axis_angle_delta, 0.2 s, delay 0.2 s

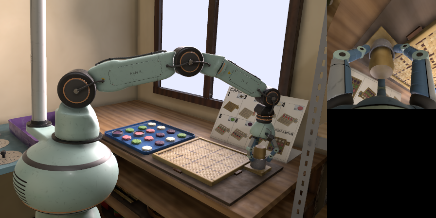R 570 -369 871, 0 1 -100, -26 96 1, 59, tips 0 -37 146, 33 19 146, -32 19 146. Base. Camera -440 -858 1349, 67 70 -26, 73 -69 2

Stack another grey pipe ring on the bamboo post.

position: 0.0 0.0 0.0; gripper: 6.8; thumb: 0.0 -0.6 0.0; index: 0.3 0.2 0.0; middle: -0.5 0.3 0.0
